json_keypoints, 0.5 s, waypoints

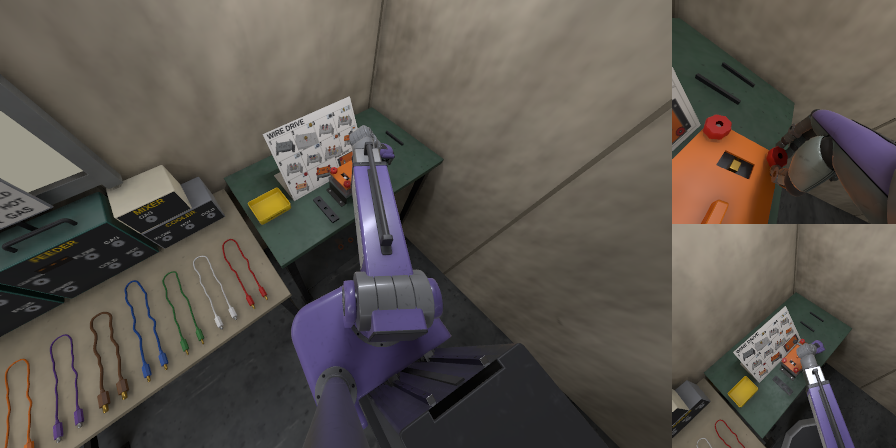R 552 -352 128, 2 -7 -100, 2 -100 7, 19, tips 15 31 122, 23 68 123, 6 64 122, -8 29 64, -17 31 57. Base. Camera 15 140 826, 45 -23 -86, -46 -89 0
{"arm": {"points": [550.0, -343.8, 248.1, 551.5, -332.8, 127.1, 552.4, -371.9, 129.9], "thumb": [14.9, 31.3, 122.0], "index": [23.4, 67.6, 122.7], "middle": [5.9, 63.5, 122.2], "ring": [-7.8, 28.8, 63.9], "little": [-17.0, 31.3, 56.5]}, "base": [0.0, 0.0, 0.000]}

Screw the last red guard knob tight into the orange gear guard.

{"arm": {"points": [564.2, -344.9, 247.3, 565.8, -344.2, 126.7, 545.7, -358.3, 128.8], "thumb": [17.8, 51.0, 114.9], "index": [21.4, 56.8, 120.4], "middle": [6.2, 53.1, 117.9], "ring": [-8.0, 29.1, 62.5], "little": [-16.2, 31.0, 58.1]}}
